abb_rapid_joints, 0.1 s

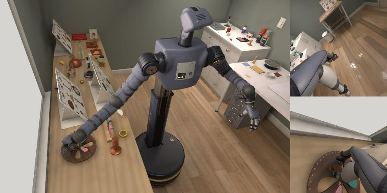R joints -9 30 50 68 -10 -86 83, 143 -731 808, -4 6 -100, -72 -70 -1, 20, tips 14 29 124, 24 64 125, 6 63 125, -10 42 58, -22 41 52. L joints -27 46 19 129 40 -67 18, 387 381 972, 0 0 -100, -100 0 0, 96, tips 15 12 123, 21 -106 124, 4 -106 125, -13 -107 122, -28 -104 102. Torso joints 818. Base. Camera 943 -604 1890, -70 30 -65, 34 94 7
T_ROB_R: MoveAbsJ [-8.9,30.4,50.0,67.6,-10.5,-85.6,83.2], vmax, fine, tool0;
T_ROB_R: g_MoveTo 19.6;
T_ROB_R: Set_thumb [14.5,29.0,124.3];
T_ROB_R: Set_index [23.8,63.7,125.3];
T_ROB_R: Set_middle [6.2,63.3,125.1];
T_ROB_R: Set_ring [-9.7,42.4,57.7];
T_ROB_R: Set_little [-21.7,41.0,52.1];
T_ROB_L: MoveAbsJ [-26.9,46.2,19.3,129.1,40.3,-67.4,17.5], vmax, fine, tool0;
T_ROB_L: g_MoveTo 96.0;
T_ROB_L: Set_thumb [15.0,12.0,123.1];
T_ROB_L: Set_index [21.1,-105.7,124.2];
T_ROB_L: Set_middle [4.0,-106.2,125.3];
T_ROB_L: Set_ring [-12.6,-106.9,121.5];
T_ROB_L: Set_little [-28.2,-104.4,102.2];
Set_torso [818.0];
Set_base [0.0,0.0,0.0];

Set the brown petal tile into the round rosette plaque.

T_ROB_R: MoveAbsJ [-8.5,30.4,49.7,66.2,-10.7,-84.6,83.6], vmax, fine, tool0;
T_ROB_R: g_MoveTo 4.9;
T_ROB_R: Set_thumb [15.7,36.2,122.5];
T_ROB_R: Set_index [22.8,59.3,124.1];
T_ROB_R: Set_middle [6.1,60.1,123.9];
T_ROB_R: Set_ring [-9.8,42.6,57.6];
T_ROB_R: Set_little [-21.1,40.2,52.7];
Set_base [0.1,0.0,0.0];
